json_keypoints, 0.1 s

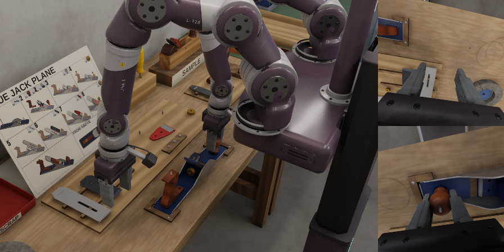R 281 -59 891, 1 -1 -100, 0 100 -1, 35. L 320 389 1017, 0 0 -100, 0 100 0, 58. Base. Camera -217 1038 1836, 38 -71 -59, -86 -51 5
{"right": {"points": [279.6, -58.3, 1010.8, 281.3, -86.7, 890.9, 281.4, -31.3, 890.6]}, "left": {"points": [320.3, 389.1, 1137.2, 319.8, 427.8, 1017.1, 320.2, 349.9, 1017.2]}, "base": [0.0, 0.0, 0.000]}

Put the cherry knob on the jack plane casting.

{"right": {"points": [279.7, -58.6, 1009.1, 281.3, -81.0, 889.1, 281.3, -35.6, 889.2]}, "left": {"points": [320.4, 389.3, 1137.1, 319.8, 427.9, 1017.0, 320.2, 350.0, 1017.2]}}
